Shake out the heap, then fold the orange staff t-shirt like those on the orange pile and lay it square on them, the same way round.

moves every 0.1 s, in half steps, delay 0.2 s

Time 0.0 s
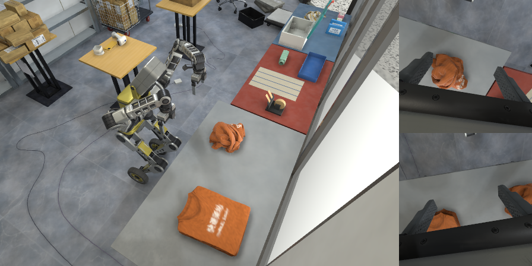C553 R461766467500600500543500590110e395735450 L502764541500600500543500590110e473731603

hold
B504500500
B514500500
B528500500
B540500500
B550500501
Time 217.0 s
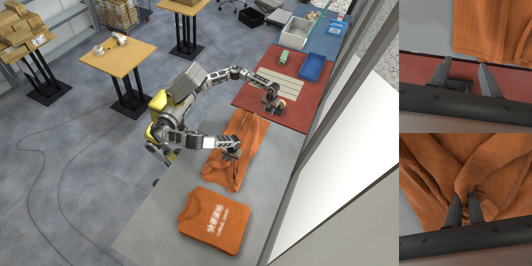C553 R553840455500600500410500543012e498747426 L623818540505600498419505558048e565768587

R500500500500500500495
hold
hold
hold
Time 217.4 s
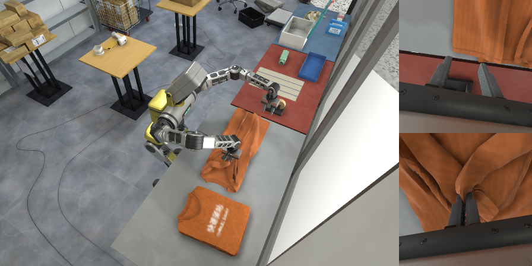C553 R553840455500600500410500543004e498747426 L623818540505600498419505558048e565768587

R504498496
R509494491e500510491
R512494487e499516485
R515494481e500516487
R516496478e501514488
R517498476e500518487
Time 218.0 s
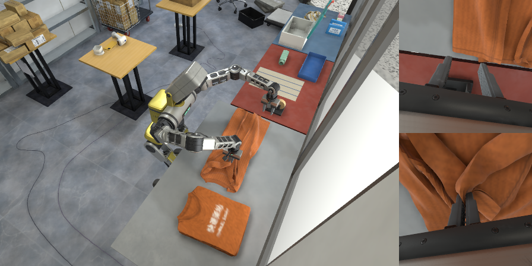C553 R555838452500600500410500543004e498750424 L623818540505600498419505558048e565768587

R516500474e500526482
R513502473
R510506475
R509506478
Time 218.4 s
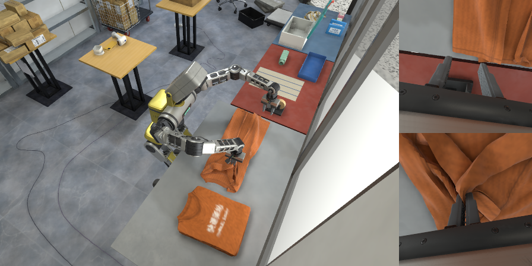C553 R559838447500600500410500543004e498754420 L623818540505600498419505558048e565768587

R505506484
R503504487e498512492
Re498512492
R501500497
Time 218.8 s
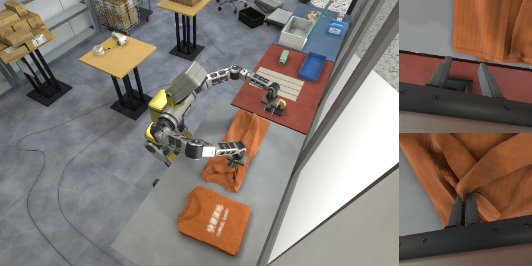C553 R560839443500600500410500543004e498756419 L623818540505600498419505558048e565768587

hold
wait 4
R500502504
R498502510
R496502513
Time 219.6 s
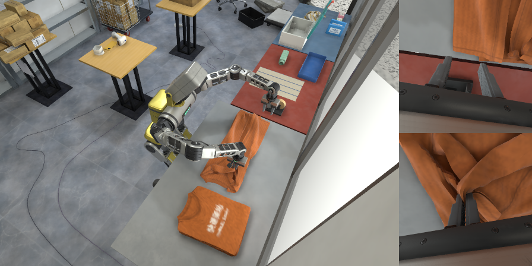C553 R561839442500600500410500543004e498757419 L623818540505600498419505558048e565768587

R495502516
R496504518
R495506521
R493506522
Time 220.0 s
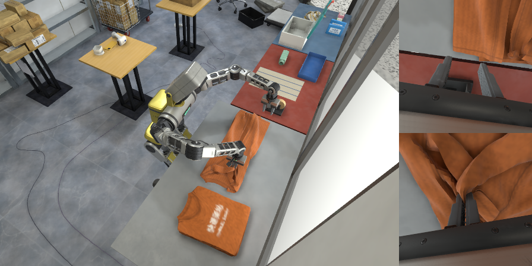C553 R560840445500600500410500543004e499756420 L623818540505600498419505558048e565768587

R493506522
R496506518
R497506515
R497506513
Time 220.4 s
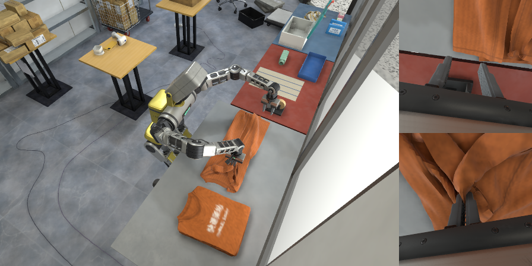C553 R558841450500600500410500543004e500756421 L623818540505600498419505558048e565768587

R497504508
R498502505
hold
hold
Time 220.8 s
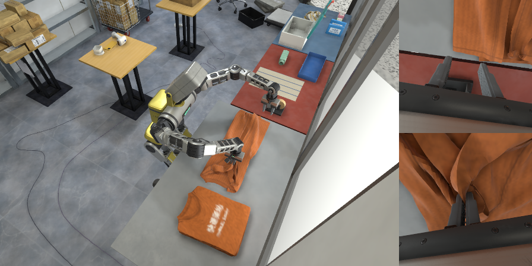C553 R558842452500600500410500543004e500756422 L623818540505600498419505558048e565768587

hold
hold
R500500500500500500510
R500500500500500500509
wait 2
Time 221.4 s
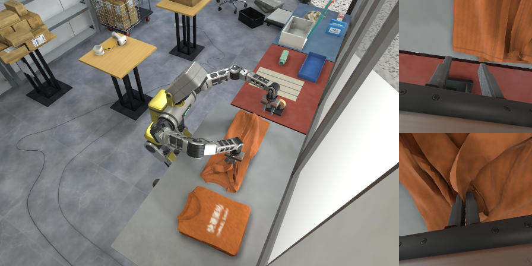C553 R558842452500600500410500543014e500756422 L623818540505600498419505558048e565768587

hold
hold
R500502500500500500513
hold
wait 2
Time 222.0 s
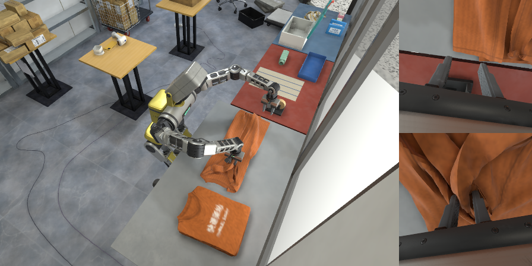C553 R558842452500600500410500543026e500756422 L623818540505600498419505558048e565768587

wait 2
R500482500
R500464500500500500506
R498450501
R498446505500500500509
